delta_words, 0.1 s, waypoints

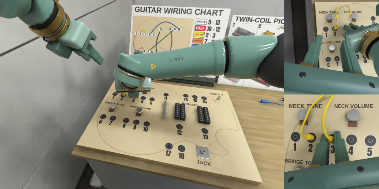R -31 351 408, -3 82 57, 100 0 5, 11. L -138 183 356, 26 82 52, 89 0 -45, 33. Base. Head 2 42. Camera 408, 0 67 74, 100 0 0

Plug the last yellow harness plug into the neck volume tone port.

R down 3 away 2 ccw 1 close 11 L right 0 tipaway 0 B500500500 E504500
